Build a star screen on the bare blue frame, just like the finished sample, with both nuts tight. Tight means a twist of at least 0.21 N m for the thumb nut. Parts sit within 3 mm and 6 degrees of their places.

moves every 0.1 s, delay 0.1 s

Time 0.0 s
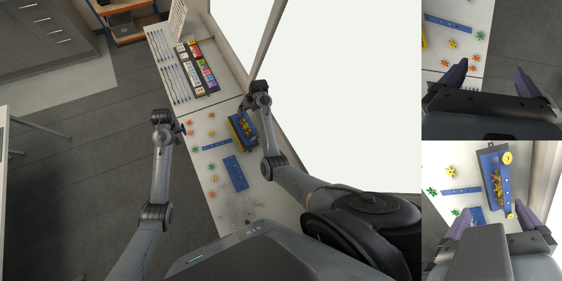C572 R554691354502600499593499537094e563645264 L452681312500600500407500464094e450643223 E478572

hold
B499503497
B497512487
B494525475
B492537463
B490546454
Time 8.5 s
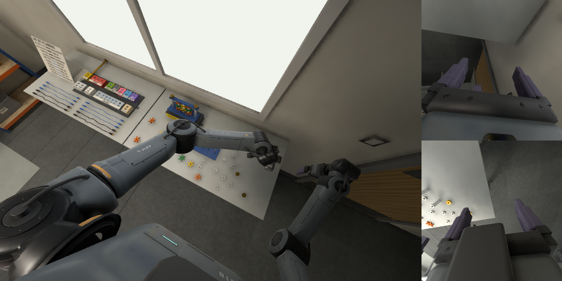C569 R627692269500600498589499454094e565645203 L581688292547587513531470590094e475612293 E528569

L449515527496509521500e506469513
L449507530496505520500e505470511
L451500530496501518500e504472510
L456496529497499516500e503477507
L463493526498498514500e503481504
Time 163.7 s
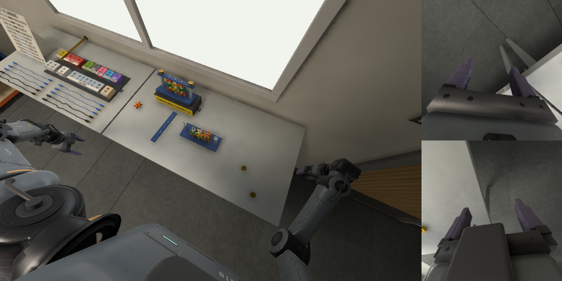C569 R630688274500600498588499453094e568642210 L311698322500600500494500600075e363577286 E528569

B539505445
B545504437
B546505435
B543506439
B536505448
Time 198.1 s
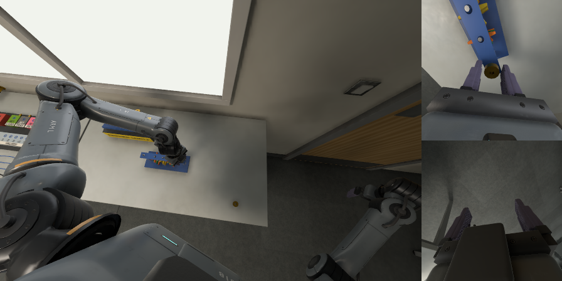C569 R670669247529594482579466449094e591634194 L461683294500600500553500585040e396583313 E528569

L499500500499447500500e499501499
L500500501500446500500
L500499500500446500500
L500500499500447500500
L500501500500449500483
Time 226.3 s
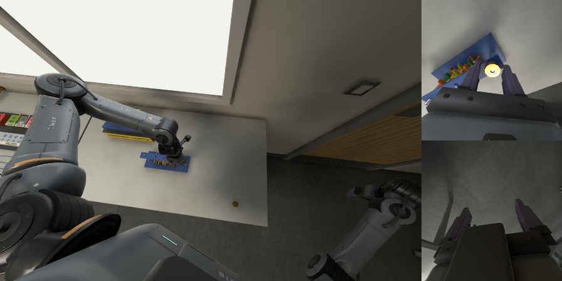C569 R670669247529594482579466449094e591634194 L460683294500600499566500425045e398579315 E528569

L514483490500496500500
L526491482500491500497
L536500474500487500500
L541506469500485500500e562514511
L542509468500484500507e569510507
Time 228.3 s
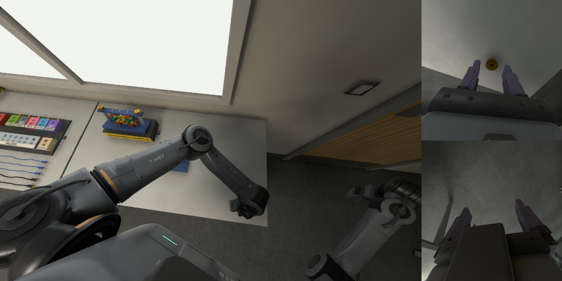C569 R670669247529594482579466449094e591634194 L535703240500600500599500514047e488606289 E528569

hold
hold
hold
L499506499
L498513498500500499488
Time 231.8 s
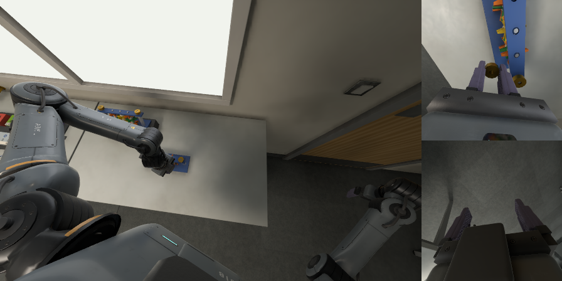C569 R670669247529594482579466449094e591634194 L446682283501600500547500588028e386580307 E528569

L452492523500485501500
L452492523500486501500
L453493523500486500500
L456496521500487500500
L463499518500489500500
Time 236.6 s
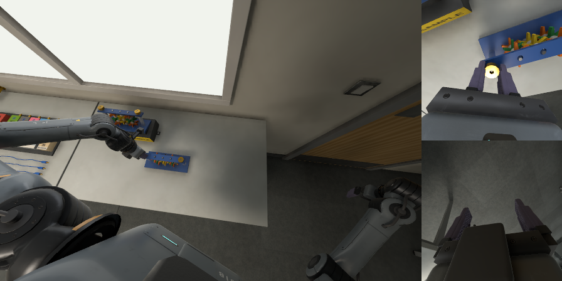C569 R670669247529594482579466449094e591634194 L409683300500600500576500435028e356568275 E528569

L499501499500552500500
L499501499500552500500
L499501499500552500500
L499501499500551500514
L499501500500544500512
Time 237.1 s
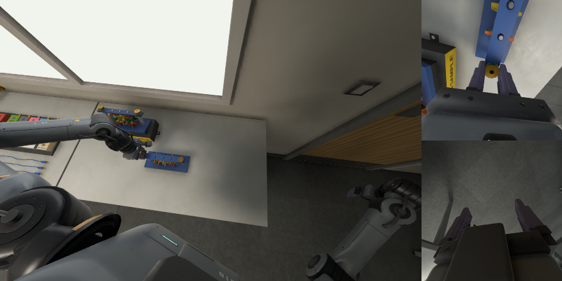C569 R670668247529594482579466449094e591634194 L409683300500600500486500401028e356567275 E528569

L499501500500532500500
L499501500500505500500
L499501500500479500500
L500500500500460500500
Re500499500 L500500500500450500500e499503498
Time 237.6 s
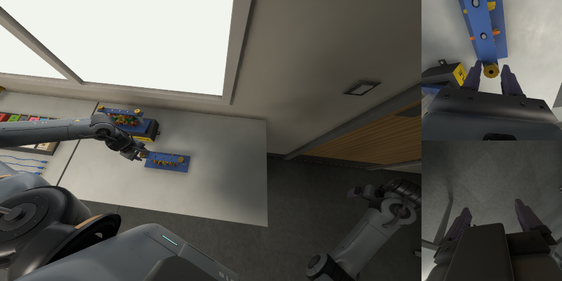C569 R670668247529594482579466449094e591634194 L409683300500600500457500410040e356567275 E528569

L500500500500447500500
L501499501500446500500
L500500500499446500500
L500500501500447500500
L500500500500446500500
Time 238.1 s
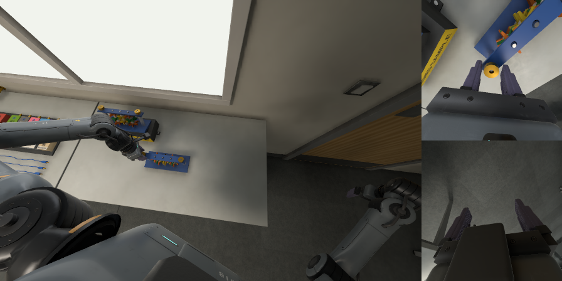C569 R670669247529594482579466449094e591634194 L409683300500600499552499415040e356568275 E528569

L500500500500446500500
L500500500500446500500
L500500500500446500500
L500500500500446500500
L500500500500446500500e500502498
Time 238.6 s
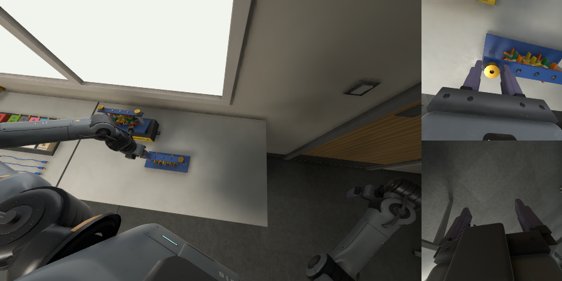C569 R670669247529594482579466449094e591634194 L409683300501600500600499501040e356567275 E528569

L500500500499447500500
L500500500499447500500
L500500500500446501500
L500500500500446501500
L500500500500446500500
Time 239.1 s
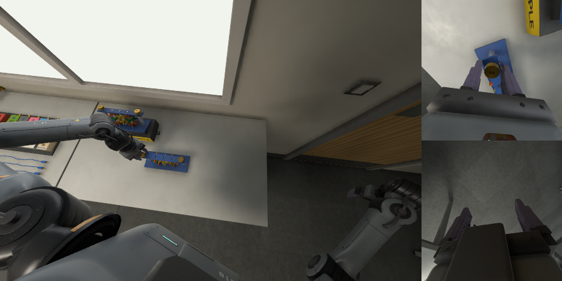C569 R670668247529594482579466449094e591634194 L409683300500600500551500586040e356567275 E528569

L500500500500446500500
L500500500500446500500
L500500500500446500500e499502497
L500500500500447500500
L500500500500447500500
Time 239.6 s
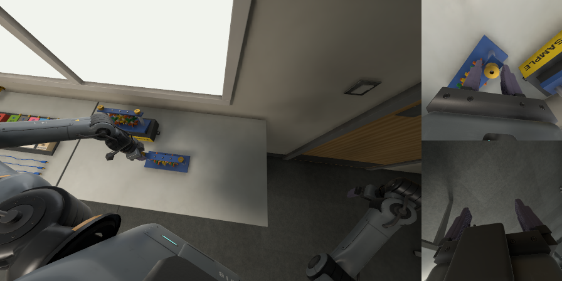C569 R670668247529594482579466449094e591635194 L409683300500600500444500583040e356568275 E528569

L500500500500446500500
L500500500500446500500
L500500500500446500500
L501500500500447499483
L501500500500455499500
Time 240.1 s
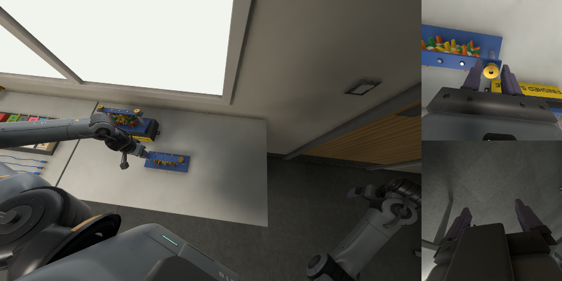C569 R670668247529594482579466449094e591634194 L409682300499600500400499506040e356567275 E528569

L500500499499466500500
L499500500500481500500
L499500500500493500500
hold
L499500500500501500494
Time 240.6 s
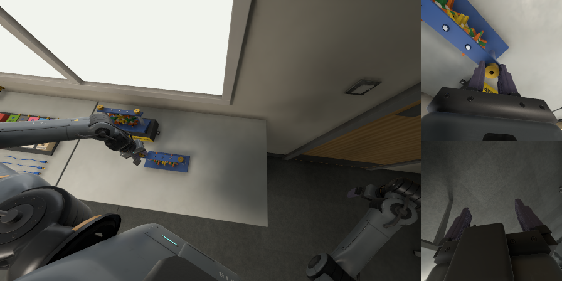C569 R670668247529594482579466449094e591634194 L409682300500600500411500454028e356567275 E528569

hold
hold
L499500500500514500500
L499500500500529500500
L499500500500541500500
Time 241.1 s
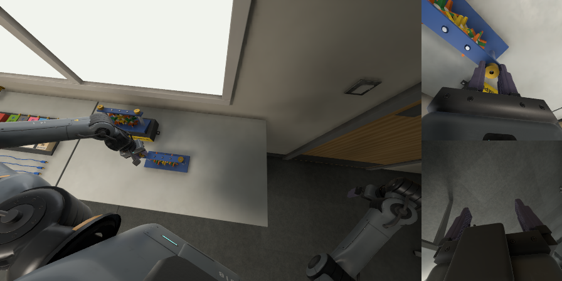C569 R670668247529594482579466449094e591634194 L409682300500600500407500462028e356567275 E528569

L499500500500550500500
L499500500501553500500
L499500500501554500500
L500500500500554500500
L500500500500554500500
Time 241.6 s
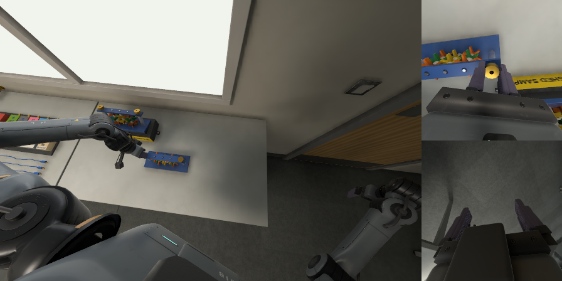C569 R670668247529594482579466449094e591634194 L409683300500600500414500550028e356567275 E528569

L500500500500554500500
L500500500500554500500
L500500500500554500500
L501500500500554500500
L501500500500554500500
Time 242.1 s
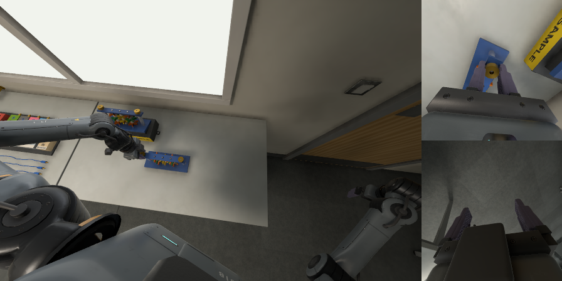C569 R670668247529594482579466449094e591634194 L409683300500600500498500600028e356566276 E528569

L501500499500554500500e499502497
L501500499500554499500
L501500499500554499500
L501500499500554500500
L501500499500554500500
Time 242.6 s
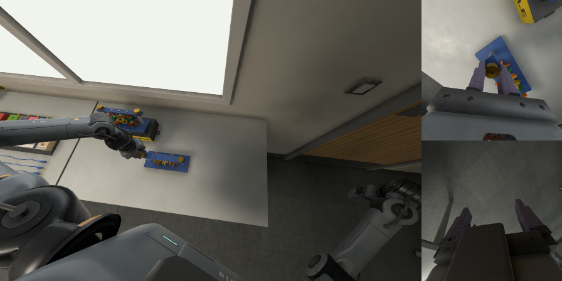C569 R669671243528594482578466448094e589638191 L409686298500600500585500552028e356570274 E528569

L500500498500554499500
L500500498500554499500
L500500498500554500500
L500500498500554500500
L499500498500554500500
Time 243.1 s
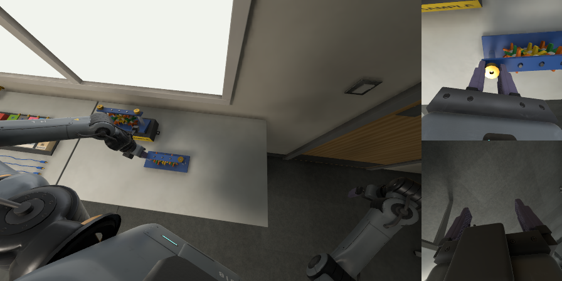C569 R669671243528594482578466448094e589638191 L409686298500600500589500454028e356570274 E528569

L499500498500554500500
L499500499500554500500
L499500499500554500500
L499500499500554500500
L499500499500553500514
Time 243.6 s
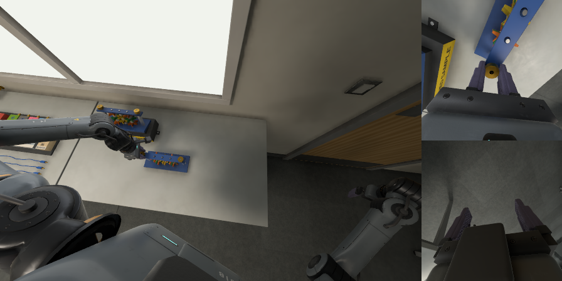C569 R669671243528594482578466448094e589638191 L409686299500600500506500400028e356569275 E528569

Re500499500 L499500499500545500512e499502498
L499500500500533500500
L499500500500506500500
L499500500500479500500
L500500500500460500500
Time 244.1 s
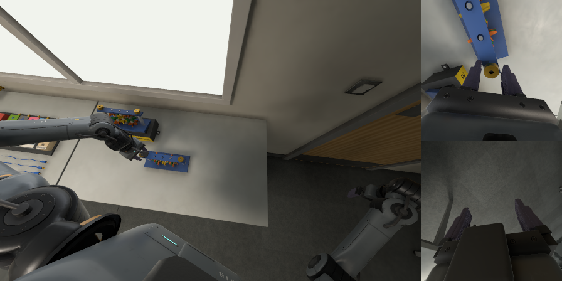C569 R670667247529594482579466449094e591634194 L409682300500600500446500416040e356566276 E528569

L500500500500450500500
L500500500500446500500
L500500500500446500500
L500500500500446500500
L501500500500446500500
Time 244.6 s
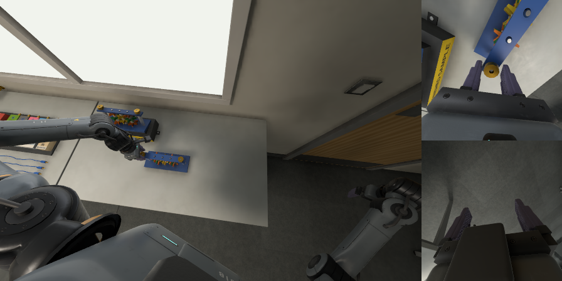C569 R670667247529594482579466449094e591634194 L409682300500600500533499406040e356566276 E528569

L501500500500446500500
L501500500500446500500
L500500501500446500500
L500500501500447500500
Re500499500 L499500500500447500500e499503498
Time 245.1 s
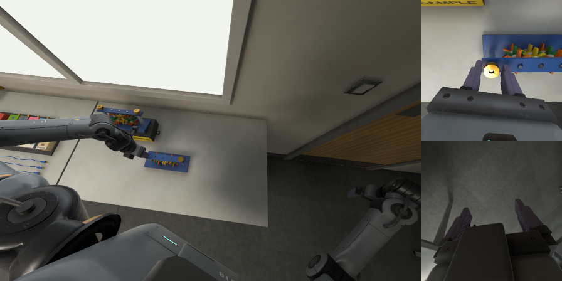C569 R670667247529594482579466449094e591634194 L409682300501600500598499479040e357566276 E528569

L499500499499446500500
L500499501500446500500
L500500500500446500500
L500500500500446500500
L500500500499446500500
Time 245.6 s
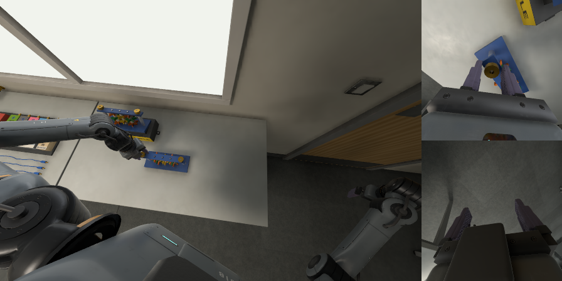C569 R670668247529594482579466449094e591634194 L409683300501600500568499573040e356566275 E528569

L500500500499446500500
L500500500500446500500
L500500500500447500500
L500500500500446500500
L500500500499446500500
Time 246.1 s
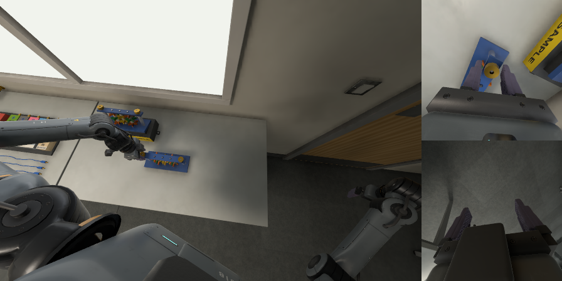C569 R670668247529594482579466449094e591634194 L410683300501600500473500596040e356566275 E528569

L500500500499447500500
Re499500500 L500500500500447500500e499503498
L500500499500446500500
L501500500500446500500
L500500499499447500483
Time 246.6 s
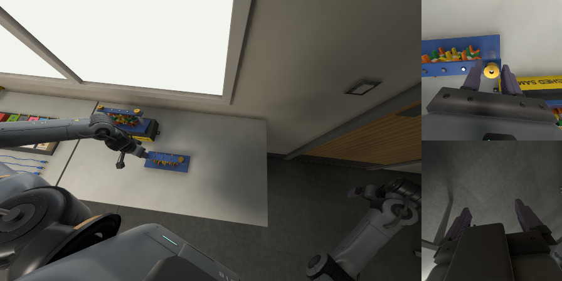C569 R670668247529594482579466449094e591634194 L409683300500600500401500517040e356567275 E528569

L500500500500455500500
L499500501500466500500
L500500500500481500500
L500500500
hold
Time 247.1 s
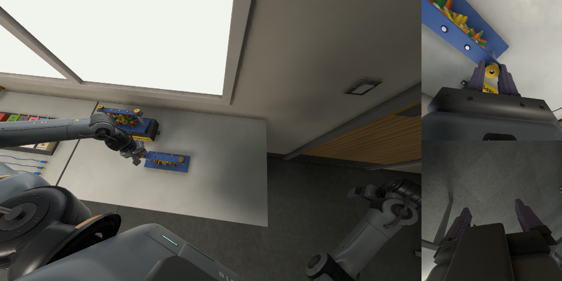C569 R670668247529594482579466449094e591634194 L409683301500600500410500456029e356567275 E528569

hold
L500500500500500500494
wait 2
L500500499500514500500
L500500499500529500500
L500500499500541500500
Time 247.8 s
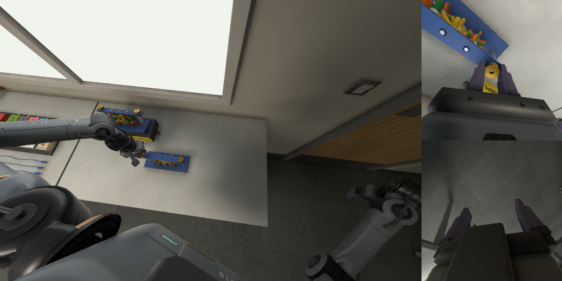C569 R670668247529594482579466449094e591634194 L409683301500600500405500469028e356567275 E528569

L500501499500550500500
L500501499500553500500
L500501499500554500500
L500500500500554500500
L500500500500554500500
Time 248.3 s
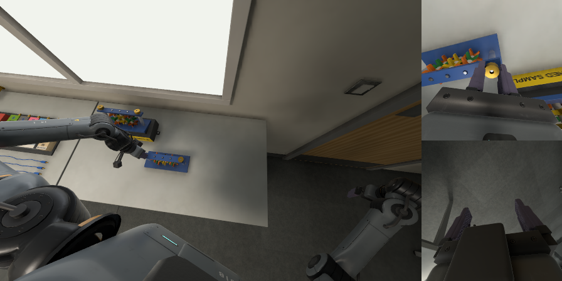C569 R670668247529594482579466449094e591634194 L410683300500600500420500560028e356566275 E528569

Re500500501 L500500499500554500500e499503498
L500500499500554500500
L500500500501554500500
L500500500501553500500
L500500500500554500500
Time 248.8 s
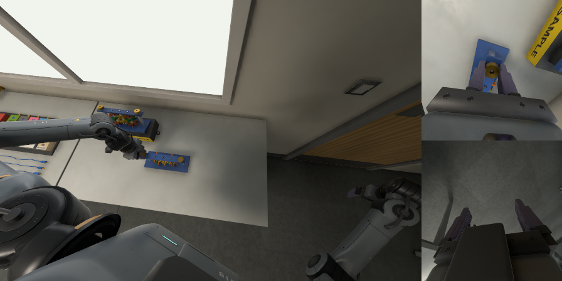C569 R670668247529594482579466449094e591634194 L410683300500600500509500600028e356567275 E528569

L500500500500554500500
L500500500500554500500
L500500499500554500500
L500500499500553499500
L500500499500554500500
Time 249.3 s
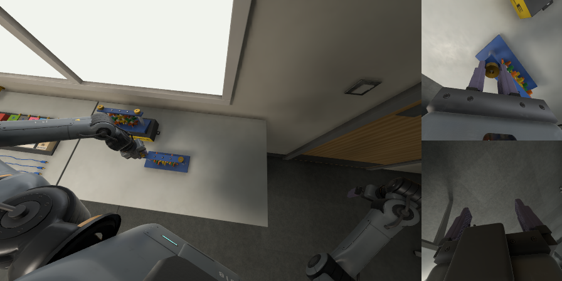C569 R670668247529594482579466449094e591634194 L409683300500600500590500543028e357567276 E528569

L500500499500554500500
L500500500500554499500
L500500500500554499500
L500500500500553500500
L500500500500553500500
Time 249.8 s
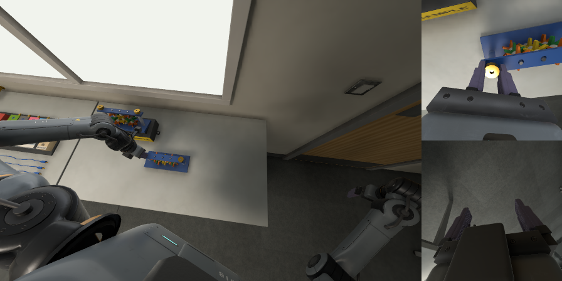C569 R670668247529594482579466449094e591634194 L409683300500600500584500445028e357566276 E528569

L500500500500554499500
L500500500500554500500e499501497
L500500500500554500500
L500500500500554500500
L500500500500553500514
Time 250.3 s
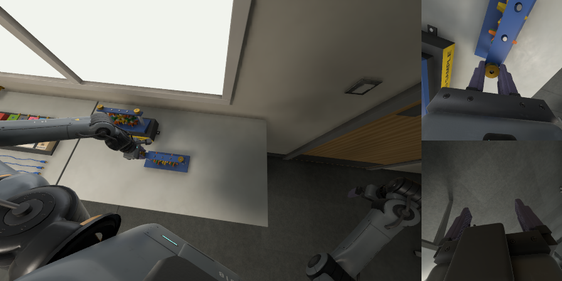C569 R669671243528594482578466448094e589638191 L409686299500600500496500400028e356570275 E528569

L500500500500545500511
L500500500500532500500
L500500500500505500500
L500500500500479500500
L499500500500461500500
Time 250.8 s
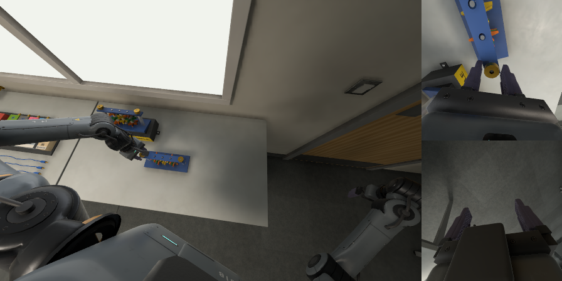C569 R669671243528594482578466448094e589638191 L409686299500600500450499413039e356570275 E528569

L499500500500450500500
L500500500500446500500
L500500500500446500500
L501500500500447500500
L501500500500447500500
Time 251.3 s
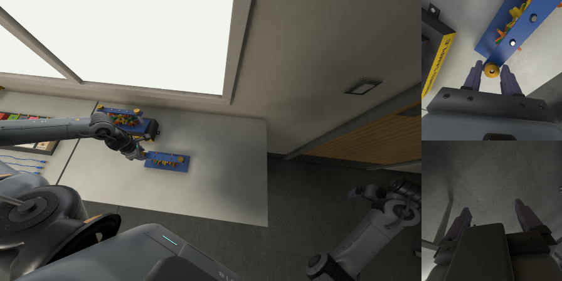C569 R669671243528594482578466448094e589638191 L408686298500600499542499409039e356570275 E528569

Re500499500 L500500499500446500500e499502497
L500500499500446500500
L500500501500446500500
L499501500500446500500
L500500500500446500500
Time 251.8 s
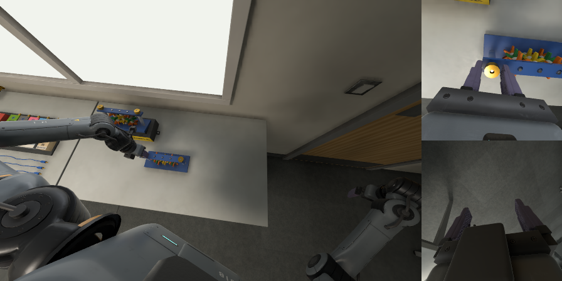C569 R670668247529594482579466449094e591634194 L409683300501600500599499490039e356567276 E528569

L501499499500447500500
L501500500500447500500
L500500500499446500500
L500500500499446500500
L500500500500446500500
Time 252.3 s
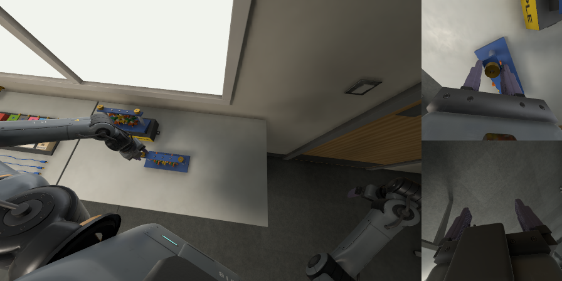C569 R670668247529594482579466449094e591634194 L410683300501600500560500580039e356566276 E528569

L500500500500446500500
L500500500500446500500
L500500501499447500500
Re500499500 L500500500499447500500e499504499
L500500500500446501500
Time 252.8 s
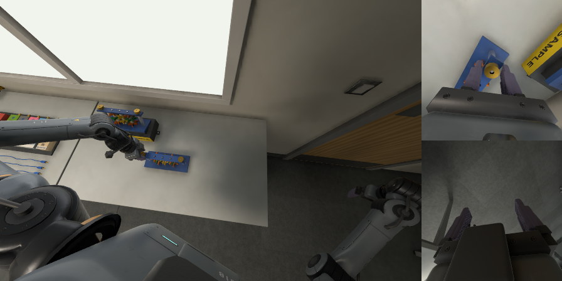C569 R670668247529594482579466449094e591634194 L410683300501600500463500593039e356566276 E528569

L500500501500446500500
L499501499499446500500
L499500500500446500500
L501500500500446500500
L501500500500448500483
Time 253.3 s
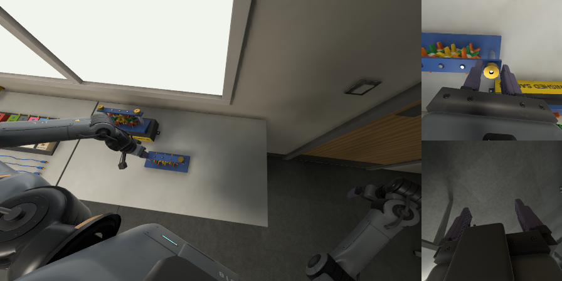C569 R670668247529594482579466449094e591634194 L409683300500600500401500516039e356567275 E528569

L500500500500455500500
L500500500500465500500
L500500500500481500500
L500500500500494500500
hold
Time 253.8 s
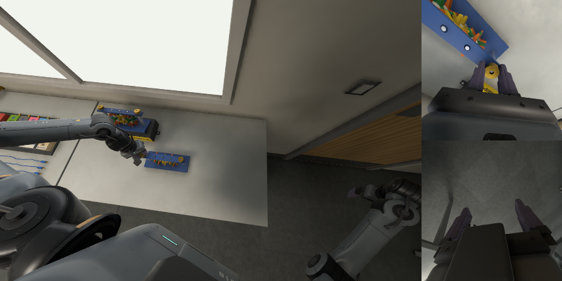C569 R670668247529594482579466449094e591634194 L409683300500600500410500455029e356567276 E528569

hold
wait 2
L499500500500514500500
L499500500500529500500
L500500501500541500500
L500500501500550500500
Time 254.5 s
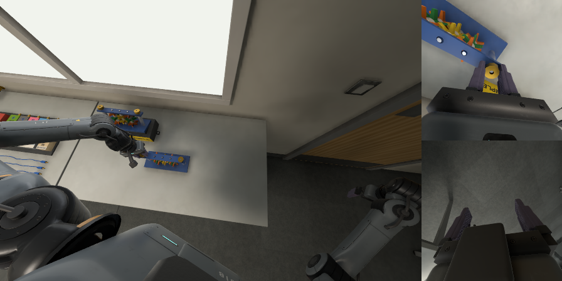C569 R670668247529594482579466449094e591634194 L409683300500600500400500492028e356567276 E528569

L500500500500553500500
L500500500500554500500
Re500500501 L500499500500554500500e499502498
L500499500500554500500
L500499500500554500500
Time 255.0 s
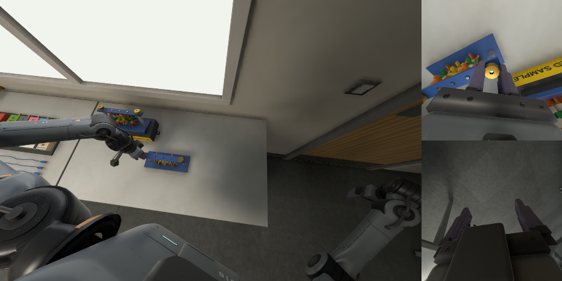C569 R670668247529594482579466449094e591634194 L409683300500600500433500575028e356567276 E528569

L500499500500554500500
L500500500500554500500
L500500499500554500500
L501500499500554500500
L501500499500554500500
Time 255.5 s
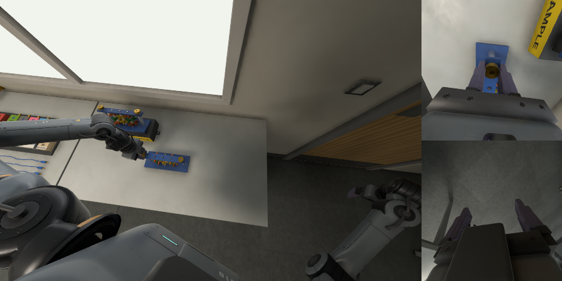C569 R670668247529594482579466449094e591634195 L409683300500600500530500595028e356567276 E528569

L501500499500554500500
L500500499500554500500
L500500499500554500500
L500500499500554500500
L500500499500554500500
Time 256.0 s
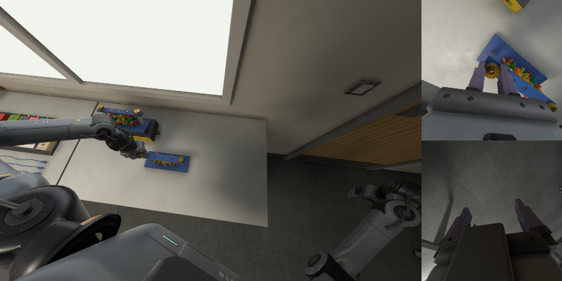C569 R670668247529594482579466449094e591634194 L409683300500600500597500524028e357567276 E528569

Re500500501 L500499499500554500500e499502497
L499499499500554500500
L499499499500554500500
L499499499500554500500
L499499499500554500500
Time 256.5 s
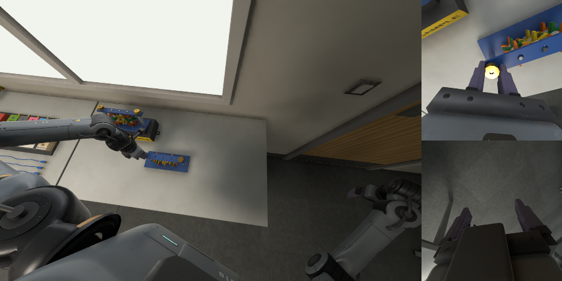C569 R670668247529594482579466449094e590634195 L409683300500600500563500422028e356567276 E528569

L499500499500554500500
L499500499500554500500
L499499499500553500500
L499499499500552500514
L499499500500545500511
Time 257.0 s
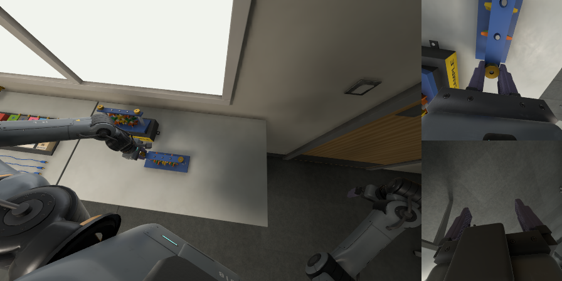C569 R670668247529594482579466449094e590634195 L409683300500600500476500403028e357567276 E528569

L499499500500533500500
L499499500500506500500
L500500500500479500500
L501501500500460500500
L500500500500450500500
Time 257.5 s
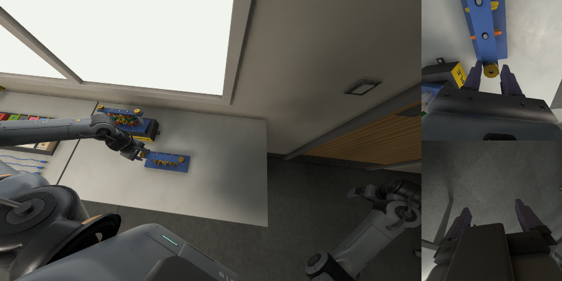C569 R670668247529594482579466449094e591634195 L409683300500600499463500407039e357566276 E528569

L499500500500447500500
L500500500500446500500
Re500500500 L500500500500446500500e499503498
L500500500500446500500
L500500501500446500500
